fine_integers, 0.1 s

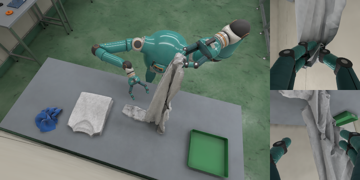R 472 -98 216, 59 61 -53, -65 75 13, 96, tips 0 -57 146, 12 56 146, -12 56 146. L 557 70 752, 61 -71 -35, 76 65 0, 0, tips 0 5 146, 12 -4 147, -12 -5 147. Base. Camera 961 -3 1218, -45 -13 -88, -28 96 1
47225,-9812,21616,-6930,20637,5539,9611,0,-5715,14571,1151,5586,14649,-1152,5625,14644,55684,7003,75245,8265,17949,-5674,0,0,529,14588,1151,-439,14728,-1152,-483,14690,0,0,0

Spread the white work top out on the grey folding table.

47605,-6268,20851,-7037,20657,5314,9640,0,-5811,14504,1152,5618,14646,-1151,5572,14617,55720,7098,75237,8243,17941,-5705,0,0,-2274,12787,1152,1841,13458,-1152,1629,13467,0,-1,0
